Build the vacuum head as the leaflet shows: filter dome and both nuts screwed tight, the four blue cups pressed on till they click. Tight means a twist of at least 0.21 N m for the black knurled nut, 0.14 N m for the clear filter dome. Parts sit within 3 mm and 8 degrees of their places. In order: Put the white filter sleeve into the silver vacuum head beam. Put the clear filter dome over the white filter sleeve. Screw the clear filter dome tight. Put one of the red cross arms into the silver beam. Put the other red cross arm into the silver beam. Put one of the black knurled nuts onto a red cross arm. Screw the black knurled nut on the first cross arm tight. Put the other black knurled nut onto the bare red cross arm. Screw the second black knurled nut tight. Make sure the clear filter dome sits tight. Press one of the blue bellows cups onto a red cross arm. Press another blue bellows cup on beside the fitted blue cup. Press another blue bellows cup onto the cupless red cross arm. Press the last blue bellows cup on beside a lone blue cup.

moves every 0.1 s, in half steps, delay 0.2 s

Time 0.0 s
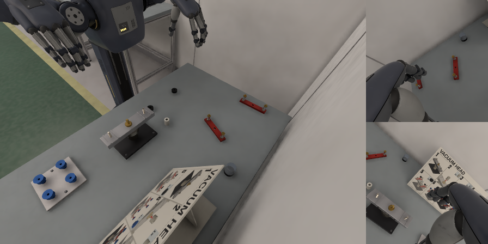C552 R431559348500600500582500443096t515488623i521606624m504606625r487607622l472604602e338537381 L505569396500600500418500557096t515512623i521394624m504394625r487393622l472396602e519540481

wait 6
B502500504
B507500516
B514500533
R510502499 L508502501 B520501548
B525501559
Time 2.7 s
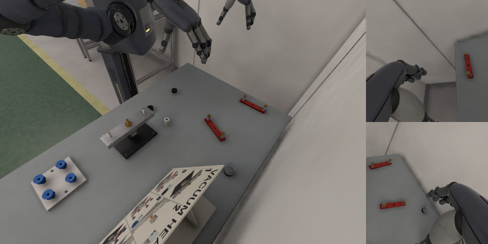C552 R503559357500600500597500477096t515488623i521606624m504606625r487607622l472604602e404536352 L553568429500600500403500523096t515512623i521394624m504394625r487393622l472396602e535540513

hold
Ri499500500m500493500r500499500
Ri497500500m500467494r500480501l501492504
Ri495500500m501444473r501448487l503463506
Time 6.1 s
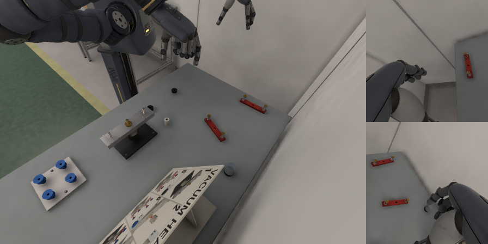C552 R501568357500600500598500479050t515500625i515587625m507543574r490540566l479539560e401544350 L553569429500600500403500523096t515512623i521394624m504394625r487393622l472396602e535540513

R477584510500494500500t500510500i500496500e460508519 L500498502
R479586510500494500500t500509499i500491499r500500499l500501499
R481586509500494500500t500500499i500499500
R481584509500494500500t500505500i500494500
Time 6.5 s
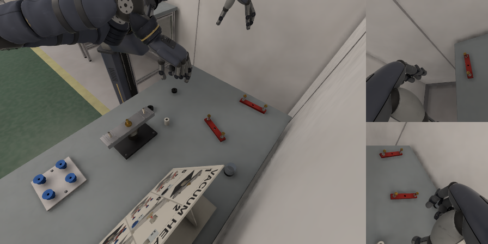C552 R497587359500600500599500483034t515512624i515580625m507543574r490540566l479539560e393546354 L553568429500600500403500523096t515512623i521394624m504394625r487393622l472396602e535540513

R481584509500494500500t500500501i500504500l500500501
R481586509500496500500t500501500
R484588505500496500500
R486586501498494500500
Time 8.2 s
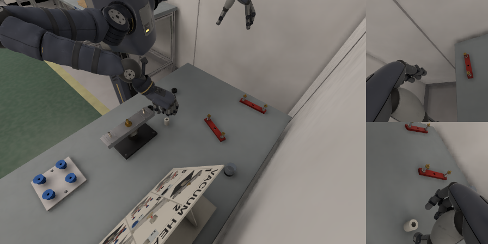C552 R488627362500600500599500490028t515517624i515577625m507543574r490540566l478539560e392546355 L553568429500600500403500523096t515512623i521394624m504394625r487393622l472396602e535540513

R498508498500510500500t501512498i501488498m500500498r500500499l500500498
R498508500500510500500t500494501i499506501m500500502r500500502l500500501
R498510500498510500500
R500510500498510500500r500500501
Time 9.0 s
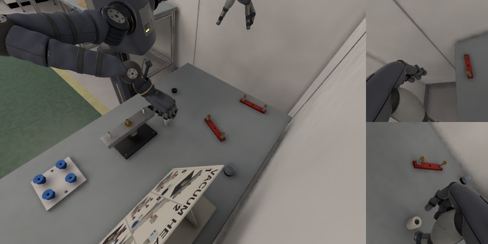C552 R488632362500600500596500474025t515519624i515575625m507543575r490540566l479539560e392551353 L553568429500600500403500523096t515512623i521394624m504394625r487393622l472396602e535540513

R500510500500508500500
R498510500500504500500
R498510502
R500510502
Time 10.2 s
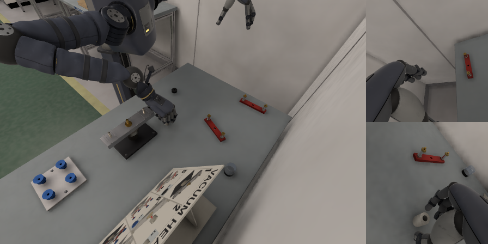C552 R487639362500600500595500468026t515518624i515575625m507543575r490540566l479539560e394555350 L553568429500600500403500523096t515512623i521394624m504394625r487393622l472396602e535540513

hold
hold
R502502498t500504500i500496500
R504502496t500505500i500495500
R504502498t500505500
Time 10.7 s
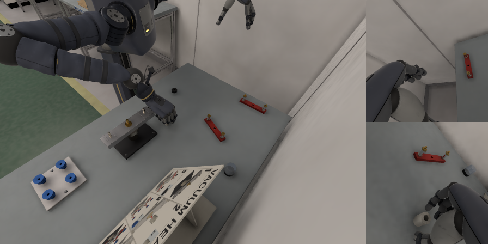C552 R488639362500600500595500468025t515519624i515574625m507543575r490540566l479539560e394555350 L553568429500600500403500523096t515512623i521394624m504394625r487393622l472396602e535540513

Rt500504500i500495500
Rt500504500i500495500
Ri500495500
Rt500504500i500495500
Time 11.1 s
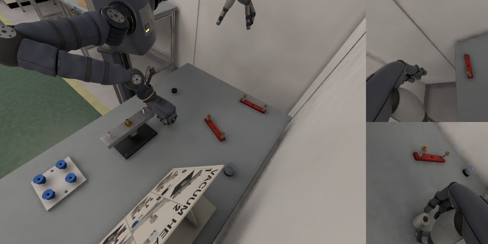C552 R488640362500600500595500468016t515525624i515568625m507543575r490540566l479539560e395556350 L553568429500600500403500523096t515512623i521394624m504394625r487393622l472396602e535540513

Rt499504500i500495500
Ri500495500
Rt500504500i501495500
Rt501500500i500499500
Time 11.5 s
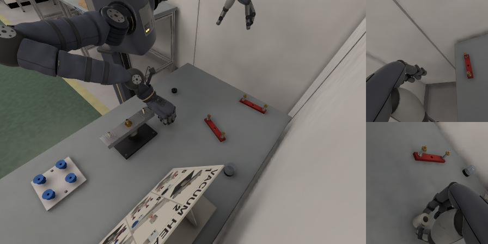C552 R488640362500600500595500468009t515529624i515563626m507543575r490540566l479539560e395556350 L553568429500600500403500523096t515512623i521394624m504394625r487393622l472396602e535540513

Rt501505499i501495499m500500499r500500499l500500499
Rt501509497i501491497m500500497r500500497l500500497
Rt501512497i502489496l501500497
R500498500m500500497r500500497
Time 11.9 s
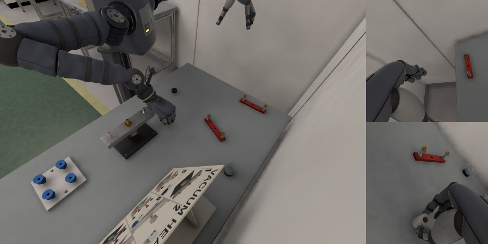C552 R488640362500600500595500468008t515530624i516561626m507543574r490540565l478539559e395556350 L553568429500600500403500523096t515512623i521394624m504394625r487393622l472396602e535540513

R500490500t501512497i502489497m500500497r500500497l501501498
R498478500m500500497l501500498
R500466502m500500497r500500497l500500498
R500456500m500500497r500500497l500500498
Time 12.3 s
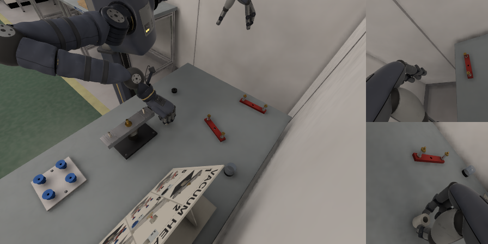C552 R488637362500600500595500468007t515530624i516561626m507543570r490540561l479540555e394554350 L553568429500600500403500523096t515512623i521394624m504394625r487393622l472396602e535540513

R500444498e479484518
R500436498m500500497r500501497l500501498
R502432500
R502434498m500500497l500501498
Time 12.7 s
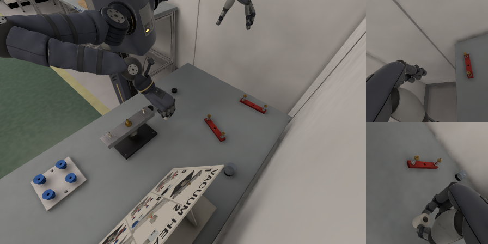C552 R488627362500600500595500468007t515530624i516561626m507544567r490540559l479540554e391551353 L553569429500600500403500523096t515512623i521394624m504394625r487393622l472396602e535540513

R500434498
R496436500m500501498r499501499l500501499
R490446497
R483460493500496500500
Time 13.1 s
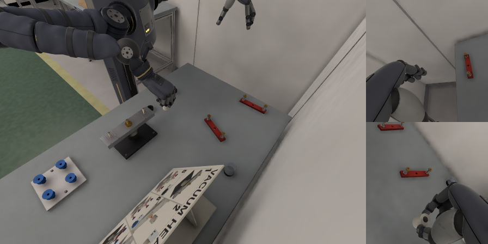C552 R488611361500600500595500468007t515530624i516561626m507544564r490541557l478541551e386546359 L553568429500600500403500523096t515512623i521394624m504394625r487393622l472396602e535540513

R469476484500490500500t502512497r500502499e461500533
R456488475500486500500e451506542
R446496470500484500500e450512546
R442502467500482500500
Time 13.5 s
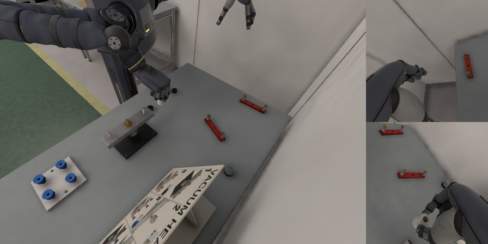C552 R481605358500600500597500474007t515530624i516561626m507545563r490543556l478542551e378546366 L553568429500600500403500523096t515512623i521394624m504394625r487393622l472396602e535540513

R442502465500482500500
R442500465500484502500
R442500465500484502500
R444500466500482502500
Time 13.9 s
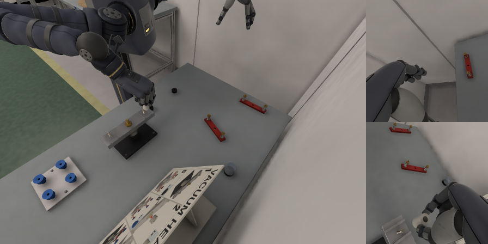C552 R469605351500600500599500487007t515530624i516561626m507545563r490543556l478542551e369551375 L553568429500600500403500523096t515512623i521394624m504394625r487393622l472396602e535540513

R452500470500484500500
R464500475500488500500
R473502482500492502500
R483502487500494502500
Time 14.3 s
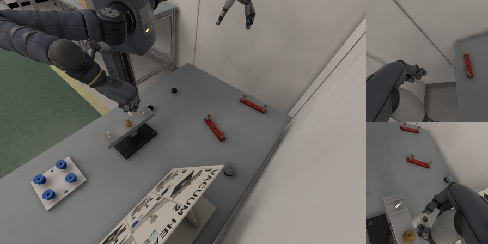C552 R458605344501600500600499498007t515531624i516561626m507545563r490543556l478542551e364558380 L553568429500600500403500523096t515512623i521394624m504394625r487393622l472396602e535540513

R490500493
hold
hold
hold
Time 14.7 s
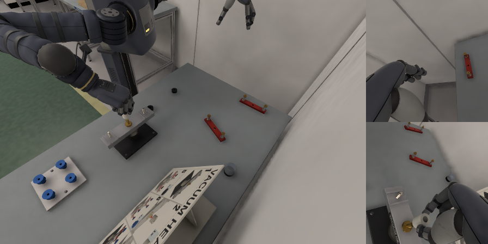C552 R456605342500600500600500501007t515531624i516561626m507545563r490543556l478542551e364559380 L553568429500600500403500523096t515512623i521394624m504394625r487393622l472396602e535540513

R502502502
R500506502
R498508502
R498510502
R498510502
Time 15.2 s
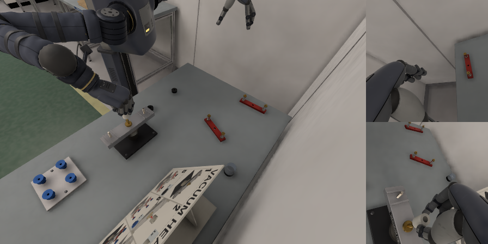C552 R455607343500600500600500501007t515531624i516561626m507545563r490543556l478542551e364559380 L553568429500600500403500523096t515512623i521394624m504394625r487393622l472396602e535540513

R498512502
R498510502
R498506502t503511497i501488496
hold
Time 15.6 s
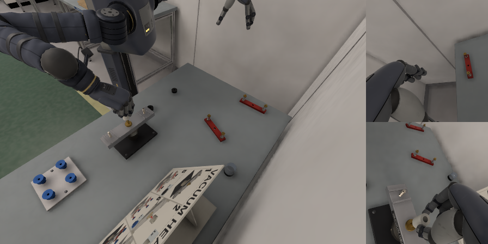C552 R455609343500600500600500501007t515531624i516561626m507545563r490543556l478542551e363560381 L553568429500600500403500523096t515512623i521394624m504394625r487393622l472396602e535540513

hold
hold
R500500500
R500500498
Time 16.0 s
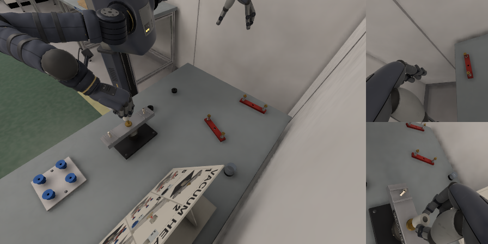C552 R455609343500600500600500501007t517530624i515561626m507545563r490543556l478542551e363560381 L553568429500600500403500523096t515512623i521394624m504394625r487393622l472396602e535540513

R502502498
R502504498t500511497
R500506500
R498506502
R500506502
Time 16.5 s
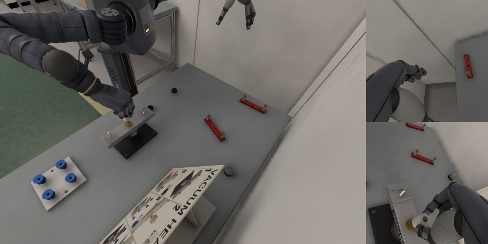C552 R455610343500600500600500501007t517530624i515561626m507545563r490543556l478542551e364560380 L553568429500600500403500523096t515512623i521394624m504394625r487393622l472396602e535540513

R500506502
hold
R500504500
R500504500
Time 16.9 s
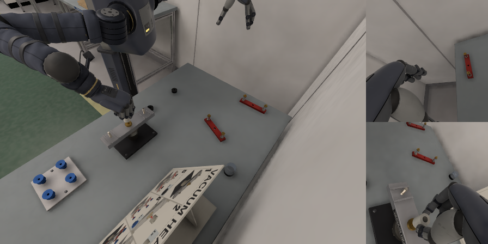C552 R455611343500600500600500501007t516530624i515561626m507545563r490543556l478542551e363560381 L553568429500600500403500523096t515512623i521394624m504394625r487393622l472396602e535540513

R500504500
R498506500
R498506500
R498506500
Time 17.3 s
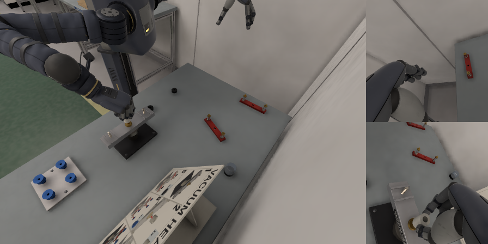C552 R455612343500600500600500501007t516530624i515561626m507545563r490543556l478542551e363560380 L553568429500600500403500523096t515512623i521394624m504394625r487393622l472396602e535540513

hold
R500504500
R500504500
R500504500
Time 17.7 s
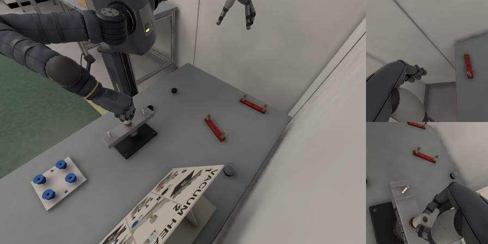C552 R455613343500600500600500501007t516530624i515561626m507545563r490543556l478542551e363561380 L553568429500600500403500523096t515512623i521394624m504394625r487393622l472396602e535540513

R500504500
R500504500
R500504500
R500504500t500511497
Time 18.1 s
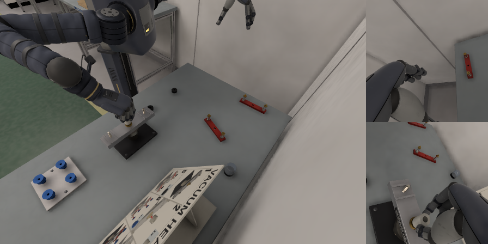C552 R455615343500600500600500501007t516530624i515561626m507545563r490543556l478542551e363561380 L553568429500600500403500523096t515512623i521394624m504394625r487393622l472396602e535540513

R500504502
R498504502
R498504502
hold
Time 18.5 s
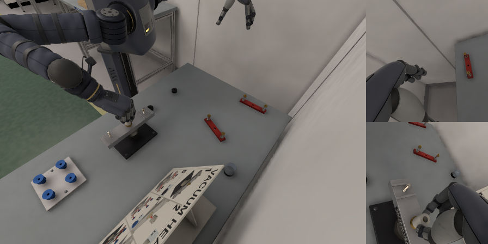C552 R455615343500600500600500501007t515530624i515561626m507545563r490543556l478542551e363561380 L553568429500600500403500523096t515512623i521394624m504394625r487393622l472396602e535540513

R500500500
hold
hold
hold
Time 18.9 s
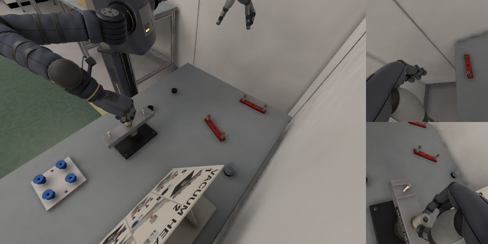C552 R455615343500600500600500501007t515530624i515561626m507545563r490543556l478542551e363561380 L553568429500600500403500523096t515512623i521394624m504394625r487393622l472396602e535540513

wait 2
Rt500507498i501492497
Rt500502500i500498500
Rt500499500i500501500
Rt500498500i500502500
Rt500497500i499503500
Rt500495500i499507500m500500501r500499501l500500501
Rt501492500i500511500m500500502r500498504l501498503
Rt500494500i500508500m500499507l501497504
Rm499500506r500498506l500499504
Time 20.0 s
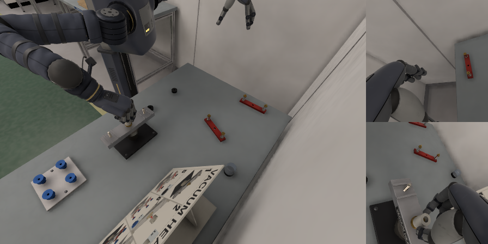C552 R455616343500600500600500501015t515526624i515567626m507545564r490543556l478542551e363561380 L553568429500600500403500523096t515512623i521394624m504394625r487393622l472396602e535540513

Rm499500506r500500504l500499503
Rm500500505r500500504
Rm500500502r500500503l500500502
Rm500500502l501500502
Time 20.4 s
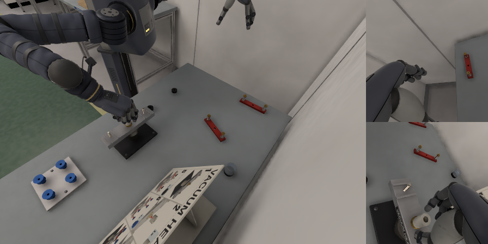C552 R455616343500600500600500501023t515521624i515573626m506544571r490541562l478539556e363561380 L553568429500600500403500523096t515512623i521394624m504394625r487393622l472396602e535540513

Rm500500502r500500502
Rm500500502r500500502l501500502
hold
Rl500500501
R500496502
R498484502
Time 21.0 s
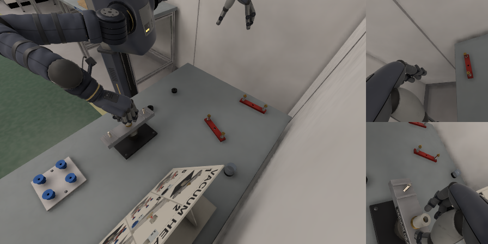C552 R455616343500600500600500501023t515520624i515573626m506544574r490541566l479539559e363561380 L553568429500600500403500523096t515512623i521394624m504394625r487393622l472396602e535540513

R496470500t500498500i500502500
R496454500
R502444500t500496500i500504500
R514442495500502500500
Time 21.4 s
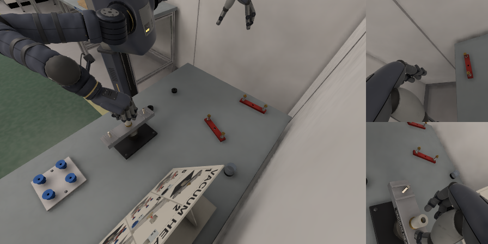C552 R454611343500600500600500501024t515520624i515574626m506544574r490541566l479539560e363560381 L553568429500600500403500523096t515512623i521394624m504394625r487393622l472396602e535540513

R533452490500506500500t500496500i500504500
R555478484500510500500t500493500i500506500
R572498479500512500500
R578506478500514500500
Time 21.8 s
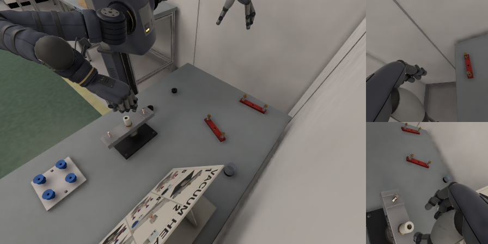C552 R459600341500600500600500497030t515516624i515578626m506544574r490541566l479539560e367556376 L553568429500600500403500523096t515512623i521394624m504394625r487393622l472396602e535540513

R578508478500516500500
R580506478500516500500
R580506478498514498500
R584508478498514498500
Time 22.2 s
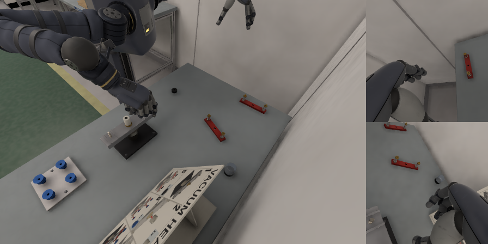C552 R476601336499600500599501487038t515511624i515583626m506544574r490541566l479539560e380551362 L553568429500600500403500523096t515512623i521394624m504394625r487393622l472396602e535540513

R584508476498514500500
R582508476500514500500
R580508476500516498500
R578512478498516498500
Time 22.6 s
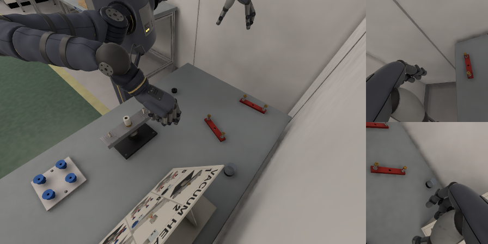C552 R495603331499600500597501476038t515511624i515583626m506544574r490541566l479539560e395553350 L553568429500600500403500523096t515512623i521394624m504394625r487393622l472396602e535540513

R576516478498514500500
R572522475498514500500
R570530471498514500500
R567534469498514500500
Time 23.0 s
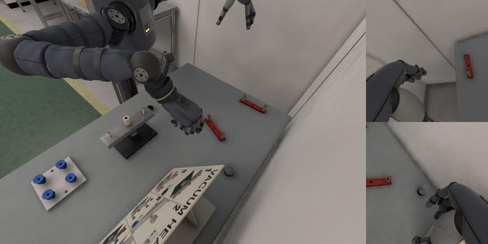C552 R512606326500600501594501465038t515511624i515583626m506544574r490541566l479539560e411563341 L553568429500600500403500523096t515512623i521394624m504394625r487393622l472396602e535540513

R567536469498514500500
R567536469498514500500
R569536467498514498500
R569538465498514498500
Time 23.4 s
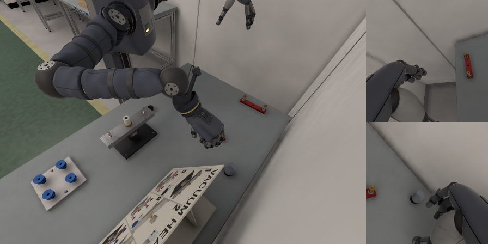C552 R527614319499600501590501456038t515511624i515583626m506544574r490541566l479539560e428577338 L553568429500600500403500523096t515512623i521394624m504394625r487393622l472396602e535540513

R565538467498512500500e574540508
R554532470498510500500e564526509
R542522475498510500500
R529516484
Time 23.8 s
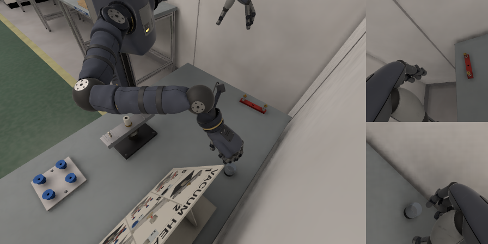C552 R541622312500600501585501447038t515511624i515583626m506544574r490541566l479539560e444586339 L553568429500600500403500523096t515512623i521394624m504394625r487393622l472396602e535540513

R519510491498504500500
R508504495
hold
R498500500
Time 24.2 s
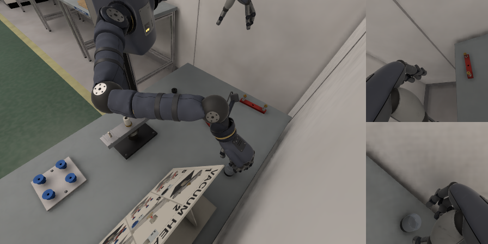C552 R547625308499600501582501443038t515511624i515583626m506544574r490541566l479539560e450588341 L553568429500600500403500523096t515512623i521394624m504394625r487393622l472396602e535540513

hold
hold
hold
Re496490498
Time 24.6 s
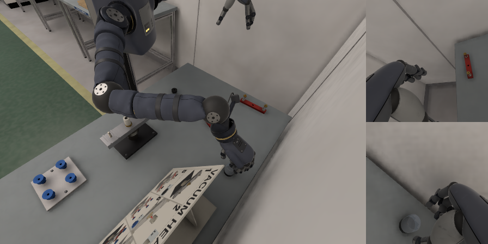C552 R547626308500600500582500443038t515511624i515583626m506544574r490541566l479539560e450588341 L553568429500600500403500523096t515512623i521394624m504394625r487393622l472396602e535540513

Re494480496
Re496472494
R500498500e498470494
Re496472496
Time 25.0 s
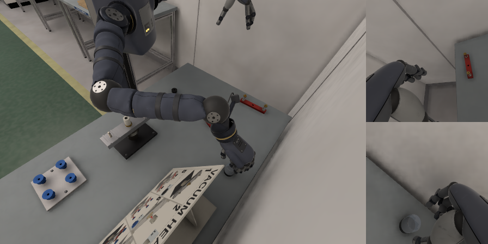C552 R547626308500600500582500443038t515511624i515583626m506544574r490541566l479539560e449584340 L553568429500600500403500523096t515512623i521394624m504394625r487393622l472396602e535540513

Re494476498
Re496478498
Re498478498
Re500480498
